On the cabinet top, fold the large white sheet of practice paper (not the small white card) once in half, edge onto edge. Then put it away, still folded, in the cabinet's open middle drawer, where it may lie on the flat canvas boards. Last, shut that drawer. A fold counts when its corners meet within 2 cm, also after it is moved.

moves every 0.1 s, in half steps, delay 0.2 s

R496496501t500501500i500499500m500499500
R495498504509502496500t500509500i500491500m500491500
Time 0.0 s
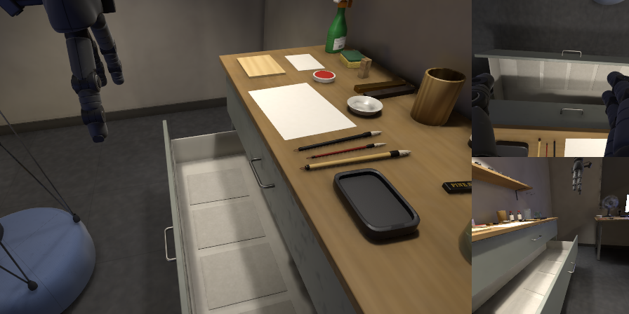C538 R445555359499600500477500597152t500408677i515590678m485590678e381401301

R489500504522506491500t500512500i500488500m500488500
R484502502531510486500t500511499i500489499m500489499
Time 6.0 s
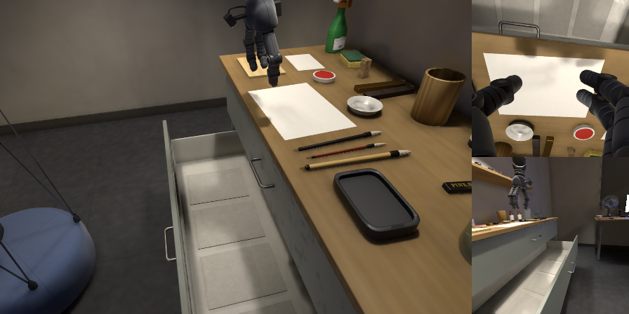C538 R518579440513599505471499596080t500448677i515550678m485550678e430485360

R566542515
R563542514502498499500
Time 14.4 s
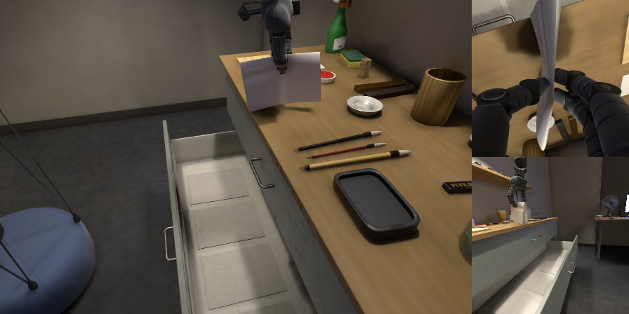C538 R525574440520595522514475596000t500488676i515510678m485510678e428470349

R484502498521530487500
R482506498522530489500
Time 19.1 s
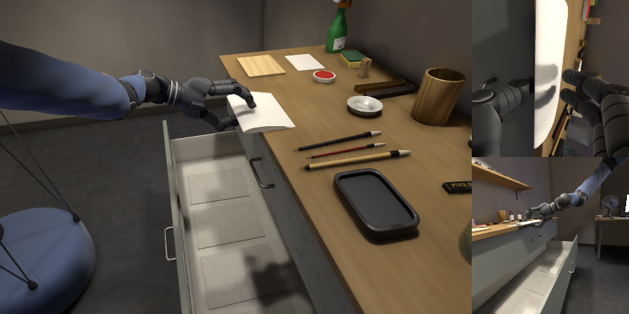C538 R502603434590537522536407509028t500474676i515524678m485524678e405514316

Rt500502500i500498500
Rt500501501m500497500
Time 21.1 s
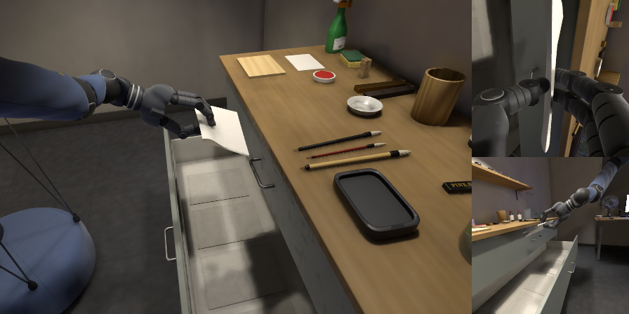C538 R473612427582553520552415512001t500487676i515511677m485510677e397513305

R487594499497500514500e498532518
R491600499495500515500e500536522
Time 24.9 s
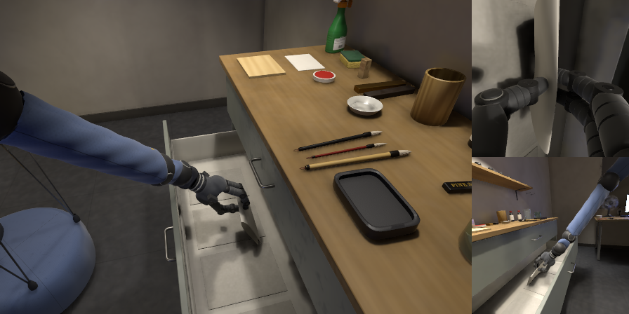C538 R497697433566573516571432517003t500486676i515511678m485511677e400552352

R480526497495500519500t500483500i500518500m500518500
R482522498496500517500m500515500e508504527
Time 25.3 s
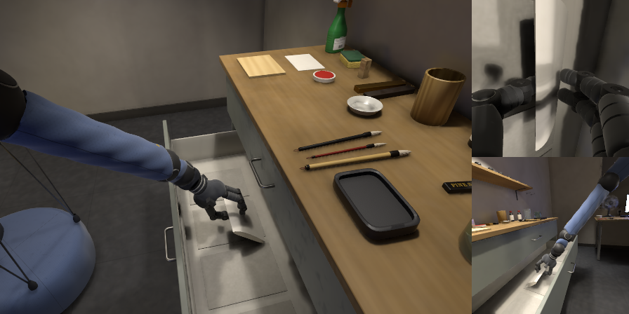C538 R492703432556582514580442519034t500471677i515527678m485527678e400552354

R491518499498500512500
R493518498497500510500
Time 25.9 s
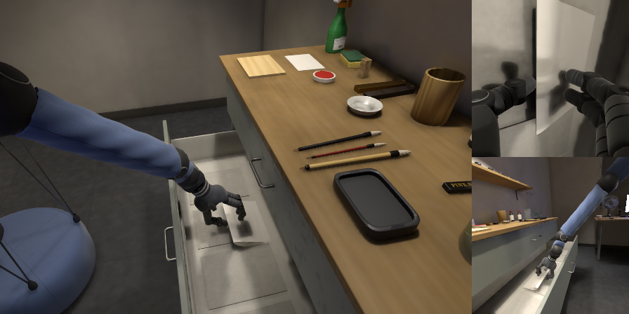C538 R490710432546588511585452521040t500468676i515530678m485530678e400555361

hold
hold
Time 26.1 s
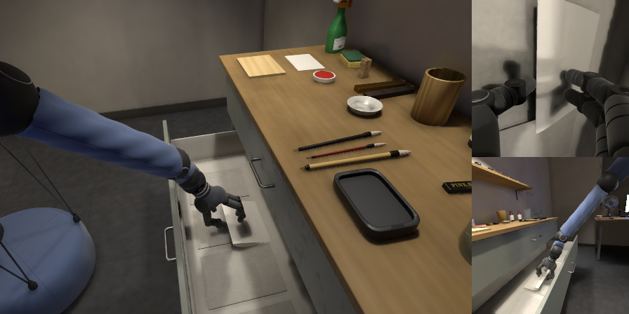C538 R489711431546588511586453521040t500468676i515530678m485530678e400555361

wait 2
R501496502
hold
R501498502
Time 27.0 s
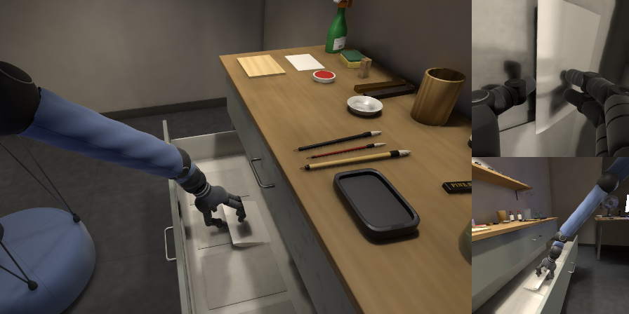C538 R490711432546588511586453521040t500468676i515530678m485530678e400555362

R464482491496500517500
R458466491496502517500e514474475
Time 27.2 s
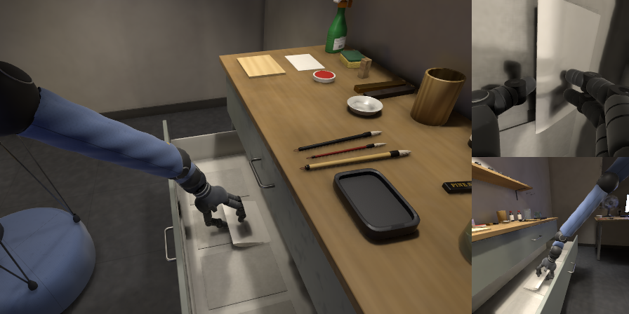C538 R488711431544589510587455522040t500468676i515530678m485530678e400555361

R460452492497502514500e514468464
R472430494500500504500e514460447
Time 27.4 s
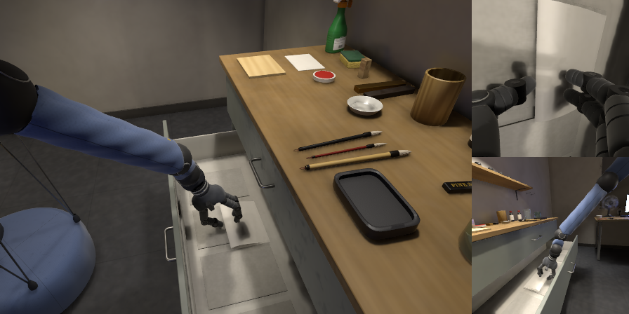C538 R484708430539592509589460522040t500468676i515530678m485530678e402552358

R479414495500500496500e508456432
R484402498503500490500e504454428
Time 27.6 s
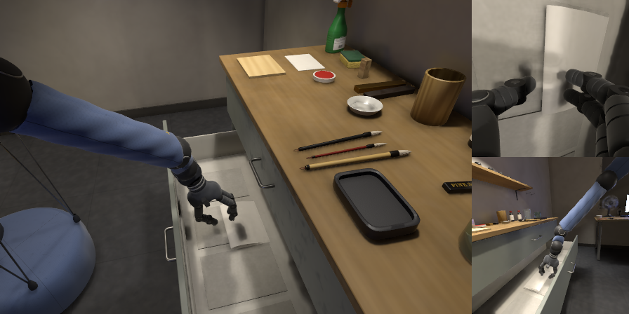C538 R481702429537593508590462522040t500468676i515530678m485530678e403548352

R489396500504500488500e502454428
R491396499505500485500e498454430
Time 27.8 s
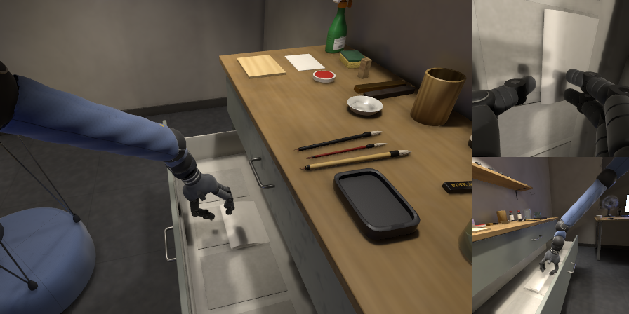C538 R479692429540591509589459522040t500468676i515530678m485530678e403543344

R492402501505500485500e495460439
R496436500503500490500
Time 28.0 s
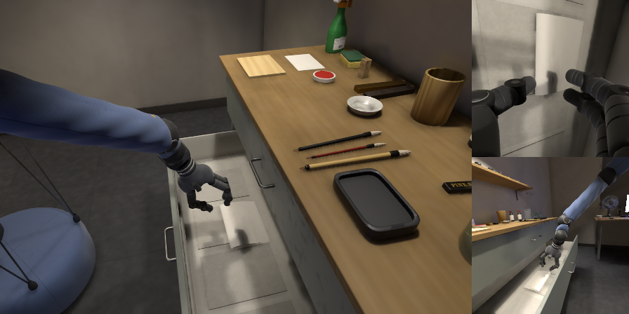C538 R478681429545589511586454521040t500468676i515530678m485530678e403538336

R496474501
hold
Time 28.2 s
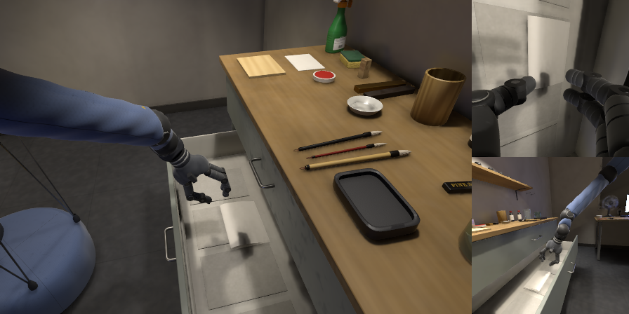C538 R478674429548587512584450520040t500468676i515530678m485530678e403534331

R501496502
hold
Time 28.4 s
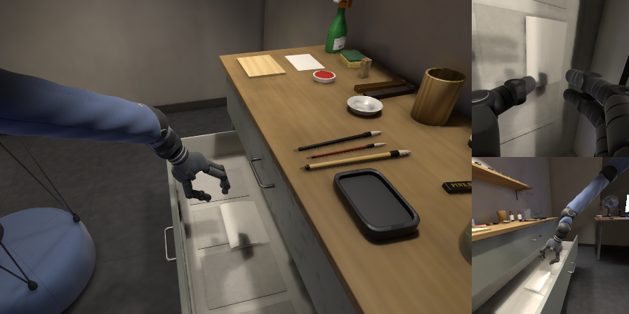C538 R478673429548587512584450520040t500468676i515530678m485530678e403534331

hold
R470468510500500494500t500508500i500492500m500495500
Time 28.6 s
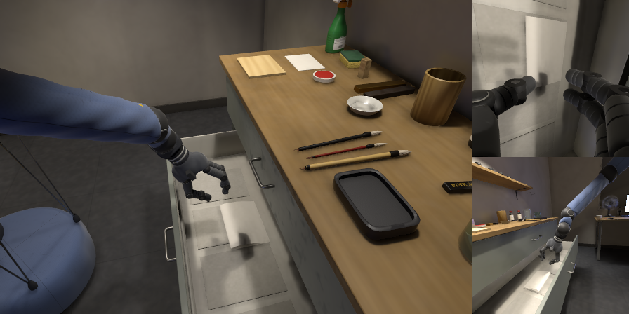C538 R478673429548587512584450520040t500468676i515530678m485530678e403534331

R442438521502500488500t500510500i500490500e490484463
R426426525504500488500t500504500i500495500m500495500e487480456
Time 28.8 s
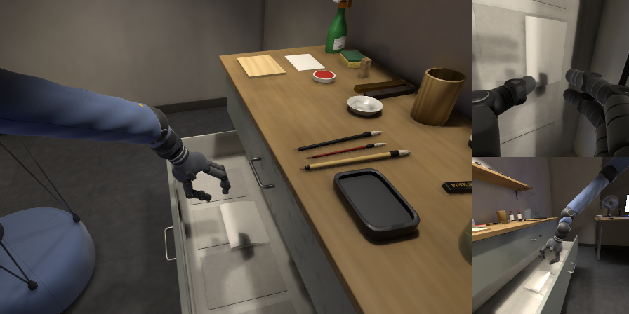C538 R476671429549586512584449520037t500470676i515529678m485530678e402534329

R426432520504500488500t500504500i500496500m500495500e486482460
R420448510502500488500i500498500m500495500e482488460
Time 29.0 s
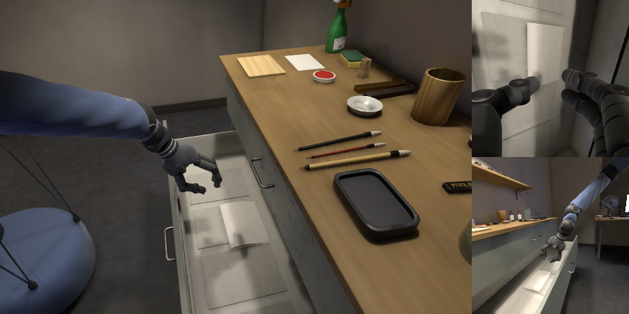C538 R469664432553584513581445519026t500476676i515523678m485526678e401531325

R412462500502500488500t500501500i500499500m500499500e478492461
R405478488502500488500t500504499i500496499m500497499e476494460
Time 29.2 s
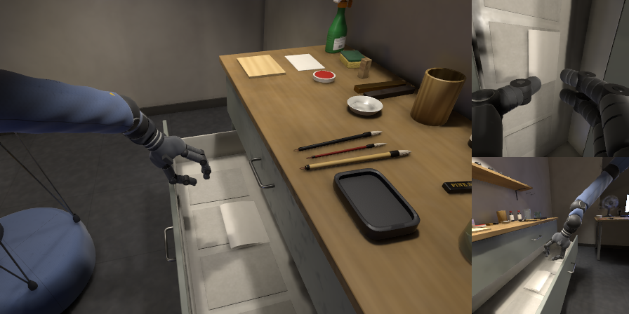C538 R461658433557581514579442519023t500477676i515522678m485523678e399530321

R402488481503500490500t500501500i500499500m500499500e477496464
R401496477501500491500t500504499i500497499m500497499e480498471
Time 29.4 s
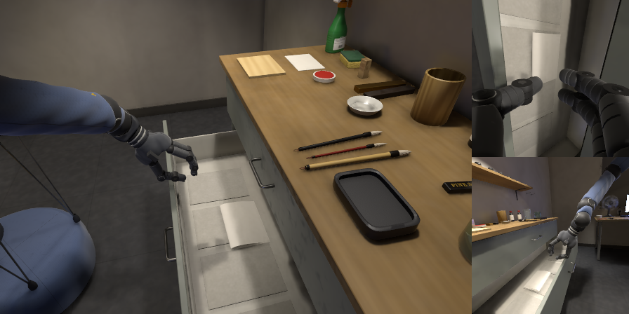C538 R451655432560579514577439518022t500478676i515521678m485523678e397529317

R404504480501498491500t500499501i500501501m500499501e487502484
R418522483502498493500e494510500
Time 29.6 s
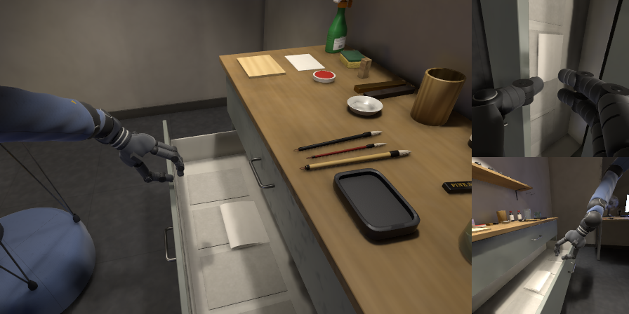C538 R441655429562577515575436518019t500479676i515520678m485521678e395529313

R434544485502500493500e495526515
R453562489e496536527
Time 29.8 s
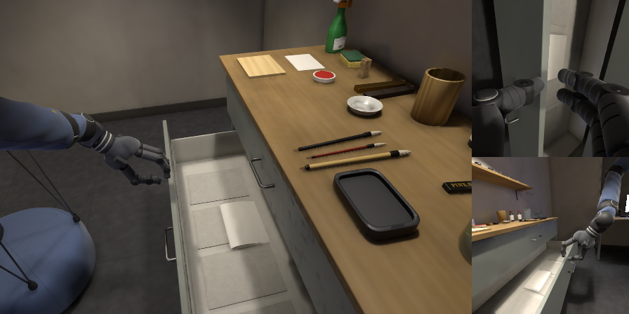C538 R433657427564576516573435518019t500479676i515520678m485521678e394530313

R467572494e495542530
R486572497e495540530
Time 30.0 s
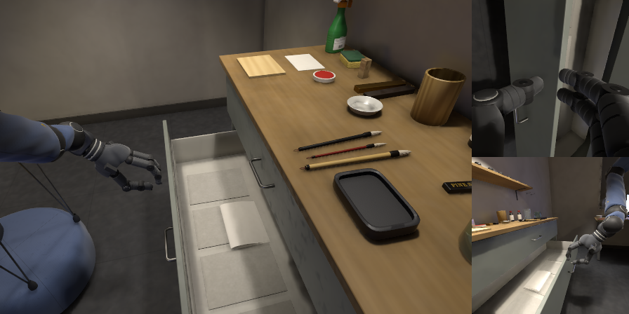C538 R428663426565575516572433518020t500478677i515521678m485521679e394533316

R498570501e494538528
R510562503e493532526
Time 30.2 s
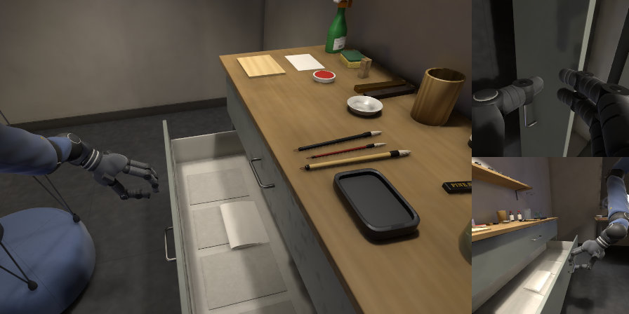C538 R426671426565574516572433517020t500478677i515521678m485521679e394538319

R513556506e495530526
R519536505e498518518
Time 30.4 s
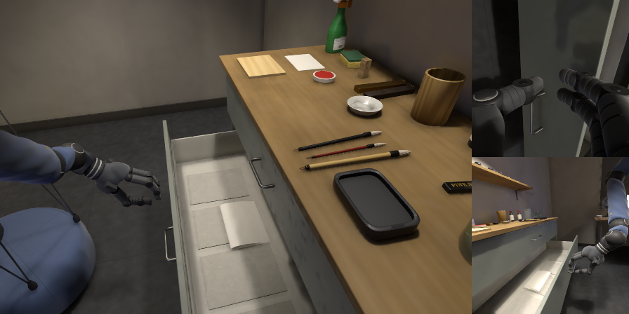C538 R427678426565574516572433517020t500478677i515521678m485521679e393541323

R529510508
R538496509501500497500
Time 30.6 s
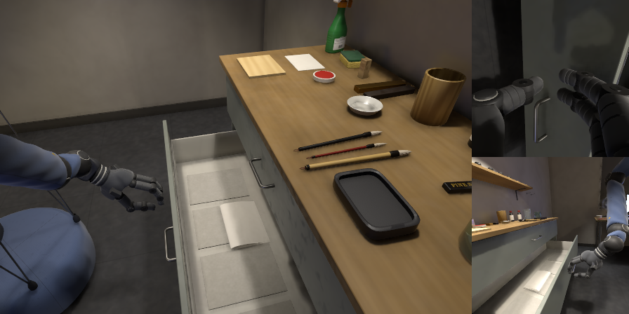C538 R429683426565574516572433518020t500478677i515521678m485521679e393544325

R540496510500500496500
R550494512500500496500e510498515
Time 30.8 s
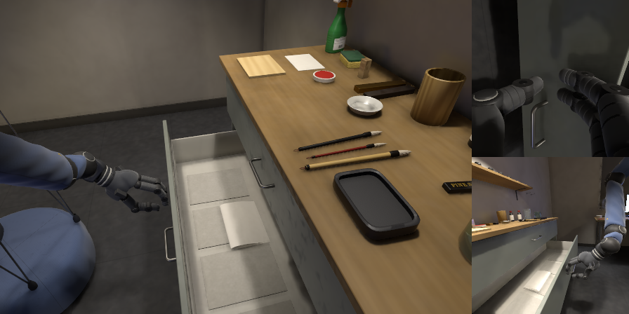C538 R433683427566574516572432517020t500478677i515520678m485520679e393544326

R567494517502500495500i500501500m500501500e514496520
R577492521502500493500e515498522
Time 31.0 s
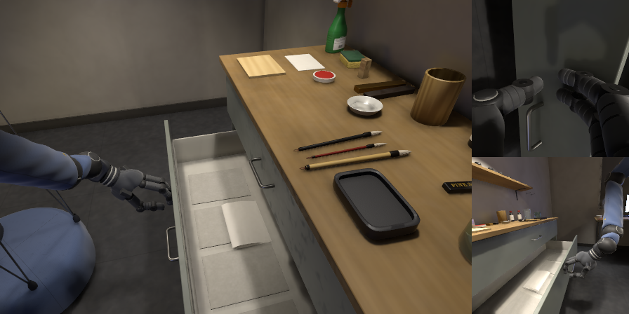C538 R438683428567572516570431517018t500478677i515519678m485519678e394544327

R579492520502500493500i500503500m500503500e514502525
R581490520502500493500e514500525
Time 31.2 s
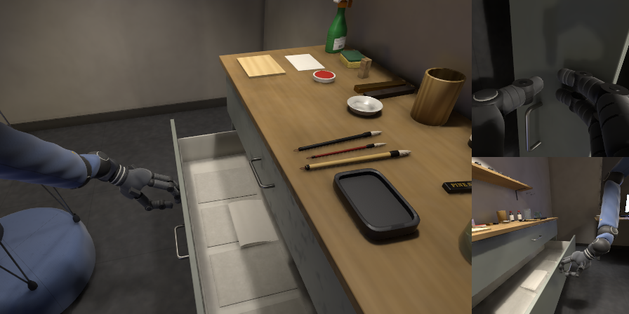C538 R445683430569571517569429517018t500478677i515518678m485518678e396544330

R581490520502500493500i500504501m500504500e515502526
R582490522502500493500e514504531
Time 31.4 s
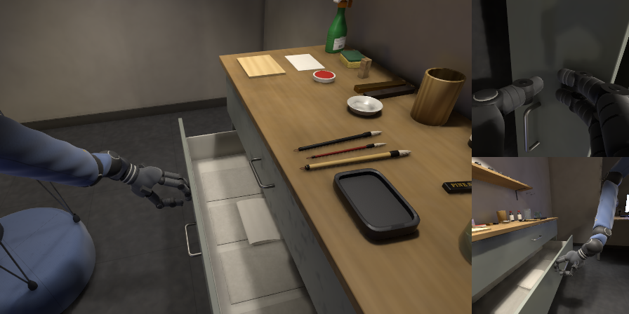C538 R454683432571569517567427516018t500478677i515519677m485519678e397544332

R582492522501500491500i500504501m500504501e513504533
R581490520501500491500e514504535
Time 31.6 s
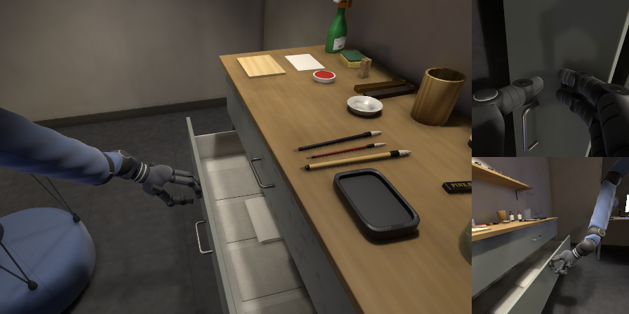C538 R462682435572567517565425516018t500478677i515519678m485519677e399544336

R579492520502500493500i500504501m500504501e514506535
R580490518502500493500e512506536
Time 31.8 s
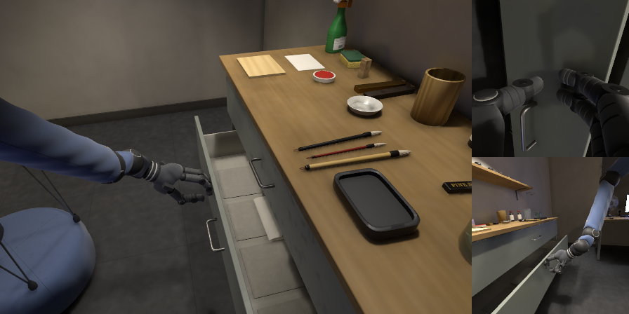C538 R471682437575564518562423515019t500478677i515520678m485520678e400545339

R578492519502500493500e511508539
R571494517502500493500m500503501e508508538
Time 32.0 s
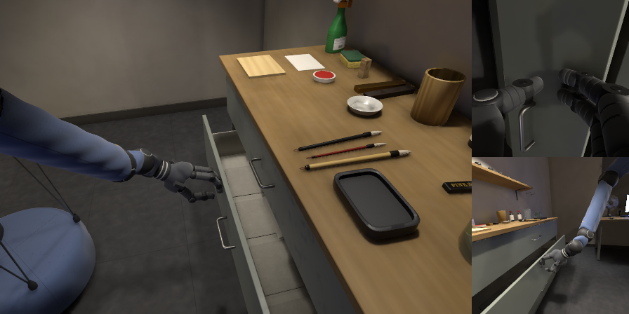C538 R480681439576562518560422515019t500478677i515520678m485520678e402545343

R562494516e508508536
R551494514501500497500e505506530
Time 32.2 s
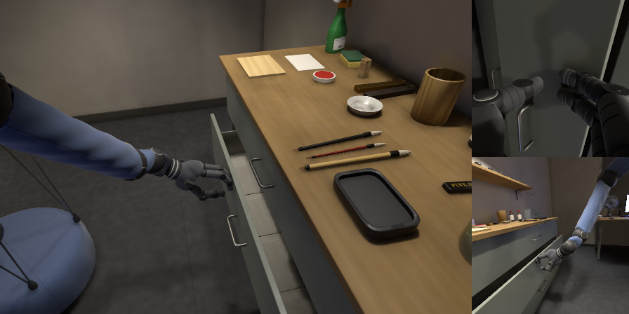C538 R488681441578560519558420514020t500478677i515521678m485521678e403546347

R543494511e506506526
R534496510m500502501e505506524
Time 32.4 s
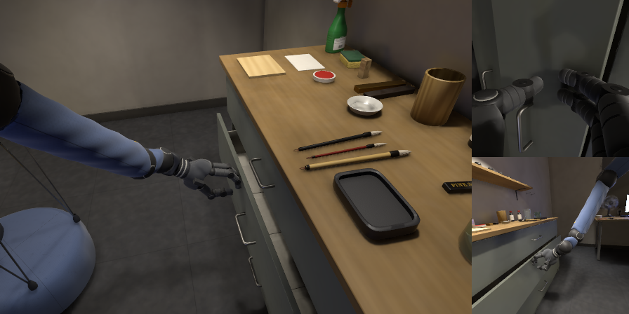C538 R494680442578559519558419514020t500478677i515521678m485521678e403546350

R531496507e504506522
R526496507e503504518
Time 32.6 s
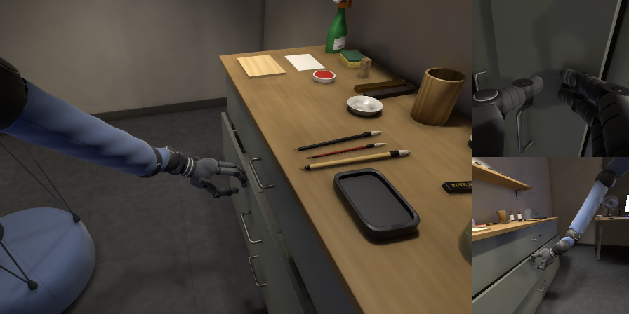C538 R497680443578559519557419514020t500478677i515521678m485521678e404546352

R519496505i500501501m500500501e502506516
R517496506i500498500m500498500e502504516
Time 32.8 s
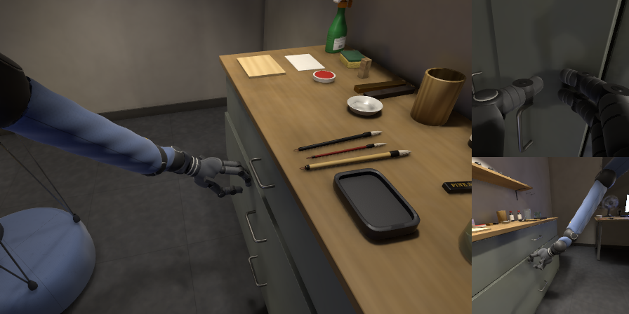C538 R501680444578559519557419514022t500478677i515523679m485523679e404547354

R515496505
R510496505i500499500
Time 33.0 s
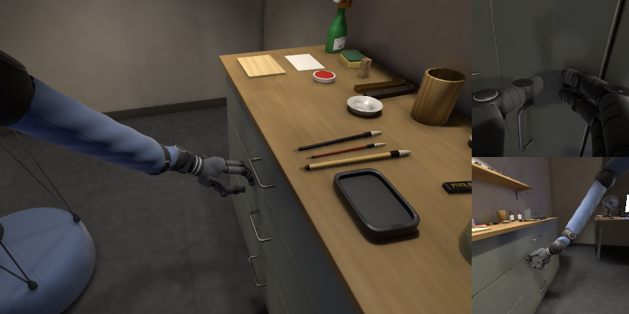C538 R502680444578559519557419514020t500478677i515521678m485521679e405547355

hold
Ri500503501m500504501
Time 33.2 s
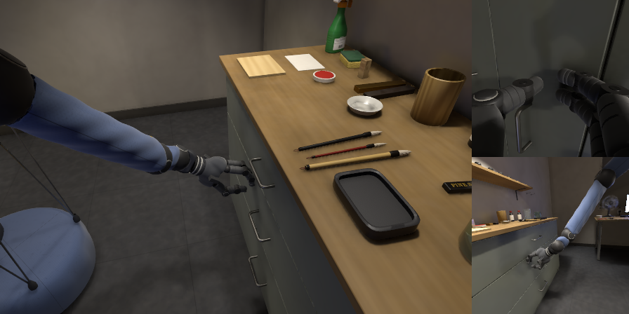C538 R503680444579559519557419514017t500478677i515518677m485518677e405547355

Ri500504501
R500496500t500497500i500508501m500508501
R479490495t500488500i500519501m500519501
